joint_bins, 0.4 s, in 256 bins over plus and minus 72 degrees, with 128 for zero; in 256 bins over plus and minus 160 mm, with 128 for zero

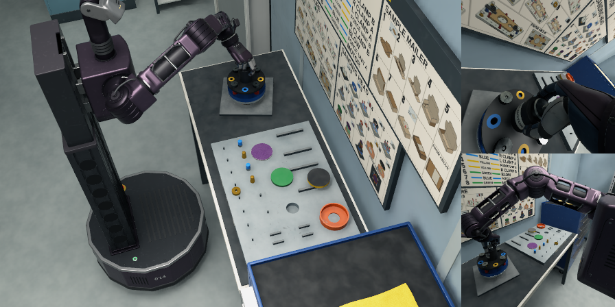R joints 113 -18 -132 71 -77 81 -44, 515 80 153, 0 0 -100, 54 -84 0, 45, tips 12 10 105, 20 68 105, 5 67 105, -9 36 47, -18 35 43. Torso joints 590. Base. Camera 129 -1400 1577, 12 61 -78, 96 -28 -7

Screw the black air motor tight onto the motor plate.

128 128 128 128 128 128 128 195 127 109 129 128 141 128 128 141 129 128 126 130 128 128 129 128 128 128 128
